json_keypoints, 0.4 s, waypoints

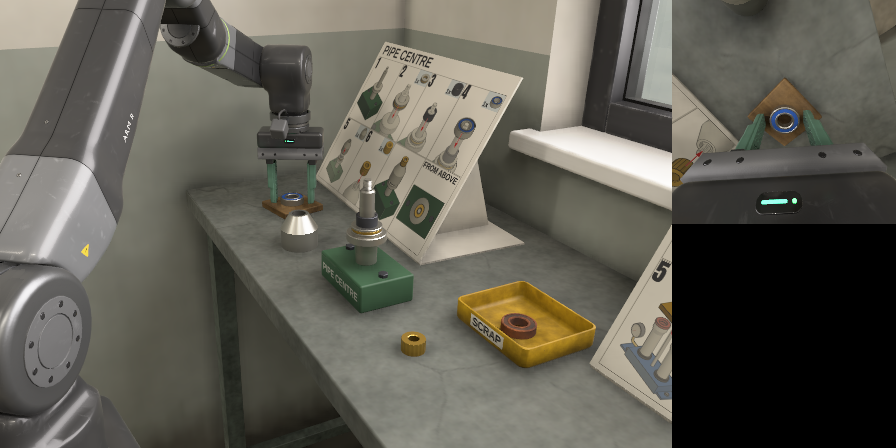R 593 388 26, 0 0 -100, -78 63 0, 55. Base. Camera 28 -523 425, 54 74 -39, 81 -59 0
{"arm": {"points": [593.1, 387.6, 146.0, 622.6, 364.1, 26.0, 564.4, 411.2, 25.9]}, "base": [0.0, 0.0, 0.000]}

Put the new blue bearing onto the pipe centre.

{"arm": {"points": [593.6, 387.7, 145.1, 607.6, 376.8, 25.2, 580.4, 398.7, 25.1]}, "base": [0.0, -0.2, 0.000]}
